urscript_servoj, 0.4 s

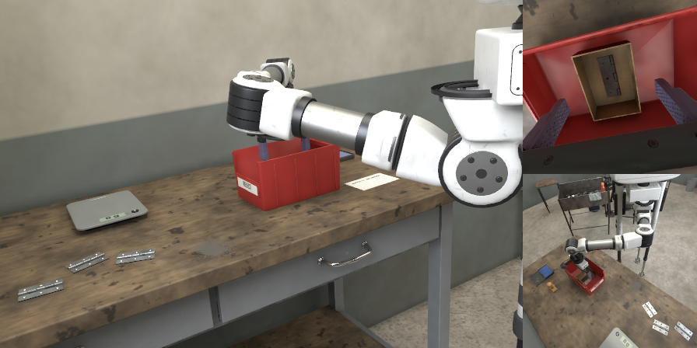R joints 6 104 90 82 77 91 -43, 630 -433 89, 0 0 -100, -71 -71 0, 110. Torso joints 629. Camera 342 683 413, 29 -91 -29, -96 -28 -9
servoj([0.1097, 1.8088, 1.5771, 1.4266, 1.3358, 1.5950, -0.7548])
rq_move(1)
set_torso([0.629])

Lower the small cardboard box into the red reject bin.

servoj([0.1246, 1.8867, 1.5190, 1.3611, 1.2716, 1.6817, -0.7272])
